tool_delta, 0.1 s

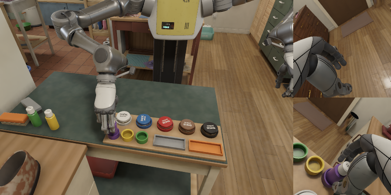R -124 499 469, 0 100 -2, -6 -2 -100, 48, tips 13 19 134, 26 83 135, 7 83 135, -11 44 69. L 553 454 615, 0 100 0, -6 0 100, 42, tips 14 -21 135, 25 -80 135, 7 -80 135, -12 -81 131. Base. Camera 1376, 0 63 78, 100 0 0

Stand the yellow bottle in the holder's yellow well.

R500500500500500500504t500498500i500502500m500502500r500500502 L500500500500500500501t500500500i500501500m500500500r500499500
